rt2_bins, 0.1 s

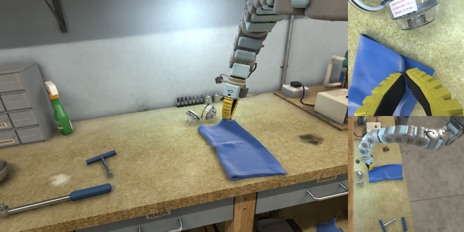R 526 -474 48, 16 22 -96, -11 -97 -24, 0. Base. Camera 300 291 444, 47 -77 -43, -87 -49 -8

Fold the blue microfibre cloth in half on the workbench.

0 127 126 126 129 126 130 255 128 128 128
